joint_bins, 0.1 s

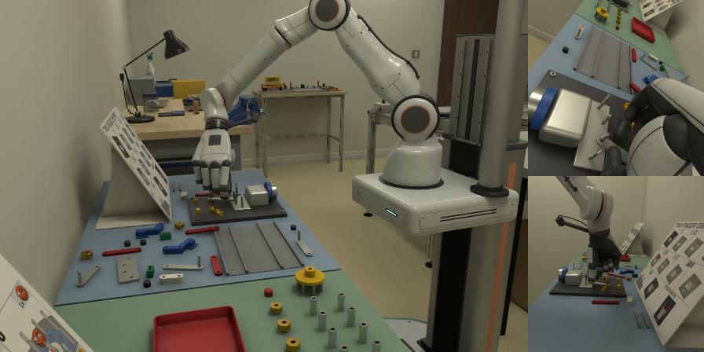R joints 35 34 97 15 79 -146, 536 -191 850, -6 1 -100, 36 93 -1, 5, tips 24 48 155, 25 85 157, 9 62 105, -14 57 94, -30 54 83. Torso joints 493. Base. Camera 804 1018 1264, -29 -92 -28, -95 31 -2

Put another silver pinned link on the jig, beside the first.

128 128 128 128 129 128 9 128 128 128 128 128 128 128 128 128 128 128 128 128 128 128 130 128 128 128
